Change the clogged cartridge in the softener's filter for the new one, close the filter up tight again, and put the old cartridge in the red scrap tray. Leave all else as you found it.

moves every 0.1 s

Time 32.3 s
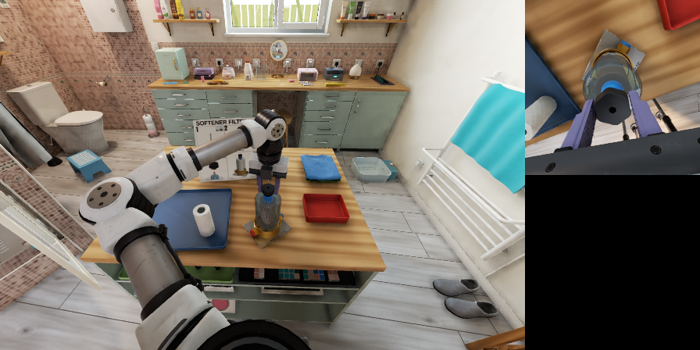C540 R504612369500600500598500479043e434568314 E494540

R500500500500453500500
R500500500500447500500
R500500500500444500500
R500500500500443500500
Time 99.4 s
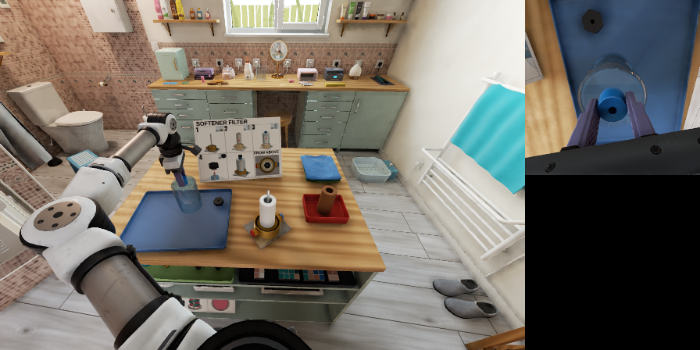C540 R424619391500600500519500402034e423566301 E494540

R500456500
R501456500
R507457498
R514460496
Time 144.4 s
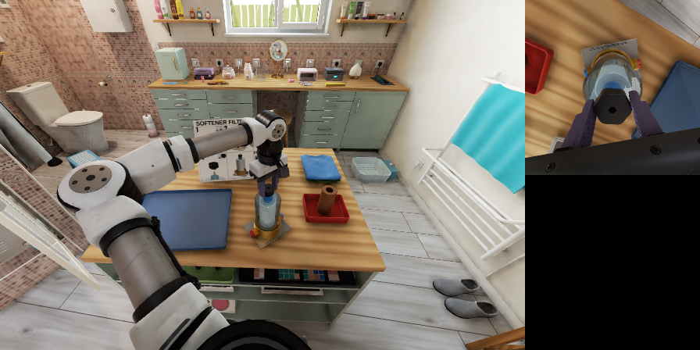C540 R504613369500600500415500447043e434557312 E494540

R500500500500557500500
R500500500500557500500
R500500500500557500500
R500500500500558500500
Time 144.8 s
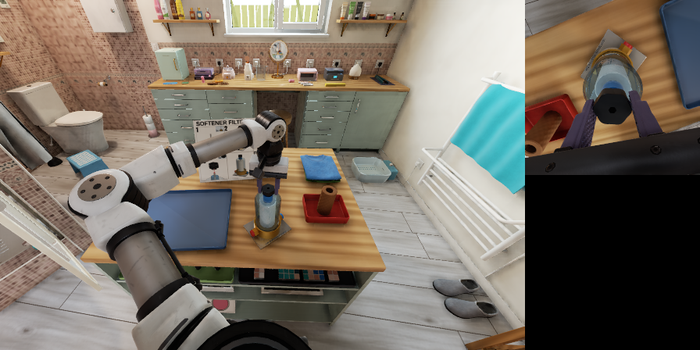C540 R504613369500600500401500514043e434562313 E494540

R500500500500558500500
R500500500500557500500
R500500500500557500500
R500500500500557500500e500512502
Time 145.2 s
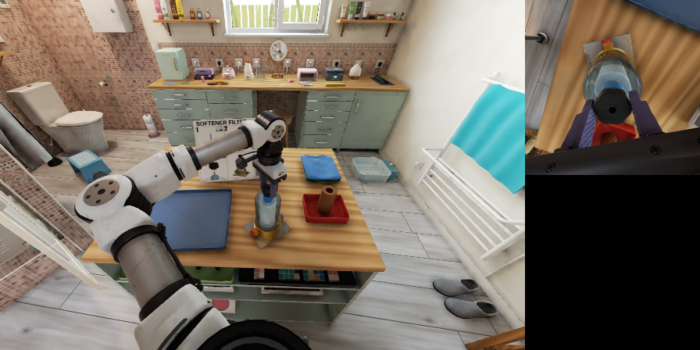C540 R504613369500600500450500587043e433566314 E494540

R500500500500557500500
R500500500500557500500
R500500500500558500500e500498500
R500500500500558500500e500492499
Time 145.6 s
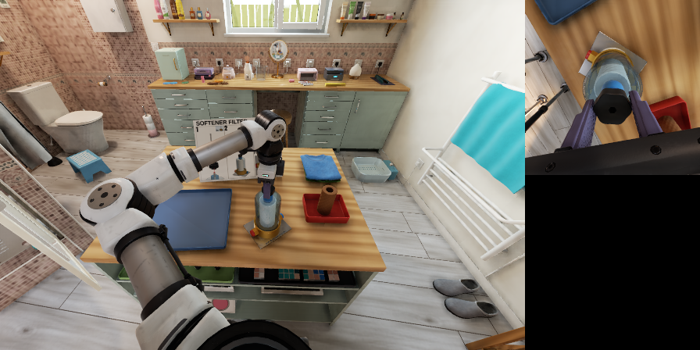C540 R504613370500600500518500598043e434568314 E494540

R500500500500557500500
R500500500500557500500
R500500500500557500500
R500500500500558500500
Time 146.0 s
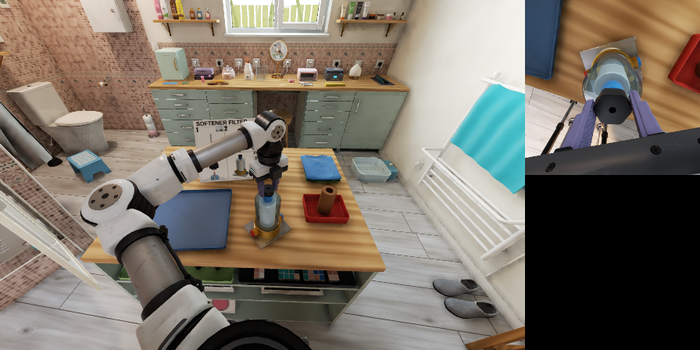C540 R504613369500600500589500546043e434569315 E494540

R500500500500557500500e500494499
R500500500500552500500
R500500500500544500500e500495499
R500500500500532500500
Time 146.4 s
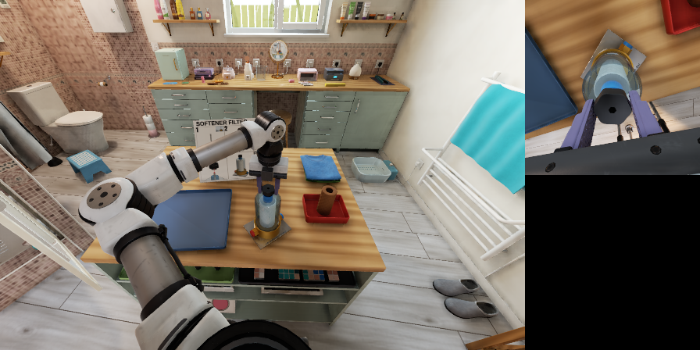C540 R504613369500600500598500480043e434568314 E494540

R500500500500521500500
R500500500500510500500
hold
hold
R500500500500500500514
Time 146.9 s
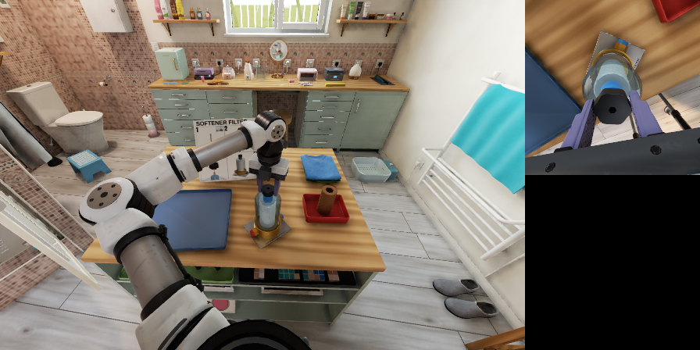C540 R504613369500600500594500467043e434568314 E494540

R500500500500500500511
hold
hold
R500500500500499500500
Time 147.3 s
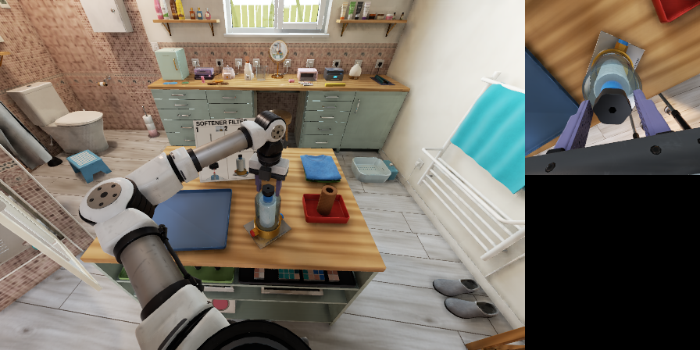C540 R504613369500600500594500467054e434568314 E494540

R500500500500493500500
R500500500500484500500
R500500500500470500500
R500500500500457500500
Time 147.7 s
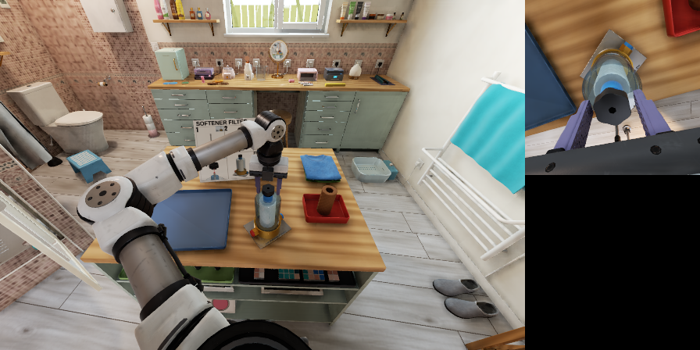C540 R504613369500600500600500497054e434567314 E494540

R500500500500449500500
R500500500500446500500
R500500500500446500500
R500500500500445500500
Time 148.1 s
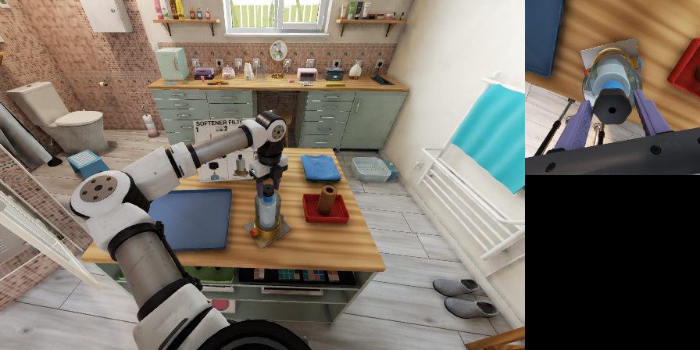C540 R504613370500600500575500566054e434563313 E494540

R500500500500445500500
R500499500500445500500
R500500500500445500500
R500500500500445500500
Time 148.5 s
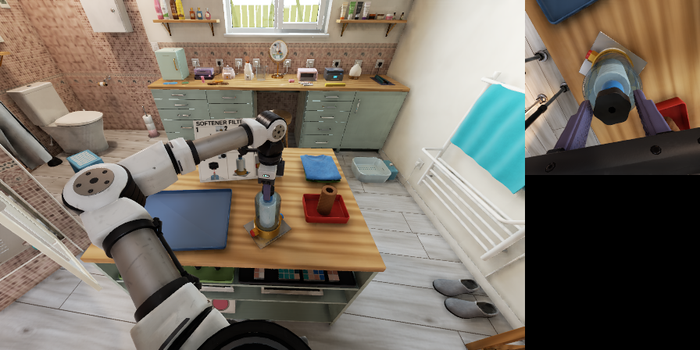C540 R504613370500600500507500600054e434559313 E494540

R500500500500445500500
R499500500500445500500
R500500500501445500500
R500500500501445500500
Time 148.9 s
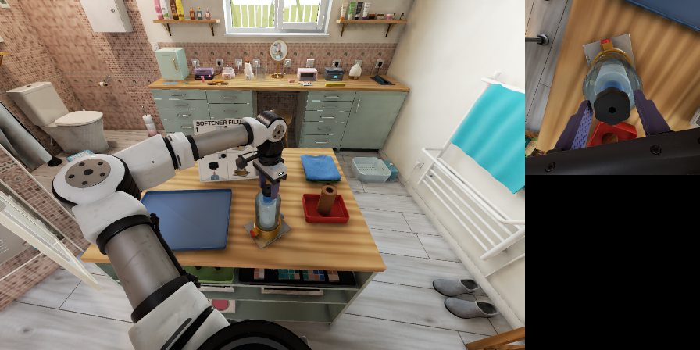C540 R504613370500600500443500582054e435553311 E494540

R500500500500445500500
R500499500500445499500e501492497
R500499500500445500500e499503500
R500500500500445500500
